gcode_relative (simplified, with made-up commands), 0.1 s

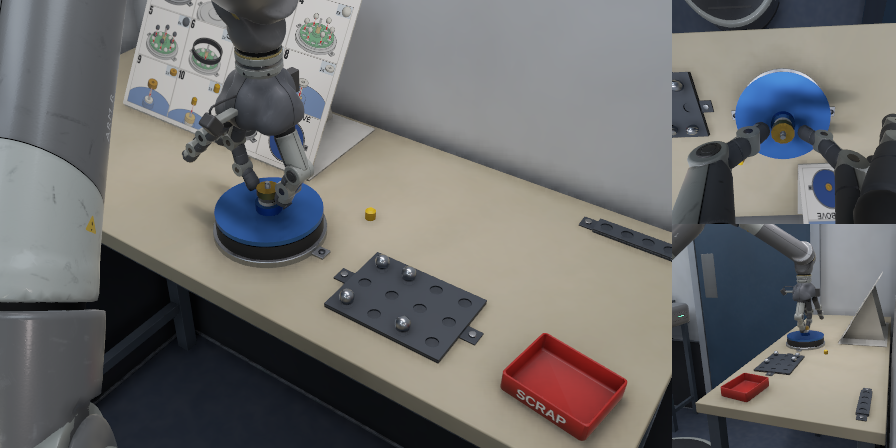R 628 286 82, 0 0 -100, 9 100 0, 38, tips 0 -32 176, 30 124 158, 0 29 178, -30 123 158. Camera -36 -309 701, 64 46 -61, 58 -81 0

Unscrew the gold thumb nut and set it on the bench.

G91 G1 X0.4 Y-0.9 Z-0.1 A0.0 B0.0 C-11.2 S37.9
M100 (ring) 0.0 1.2 -0.2
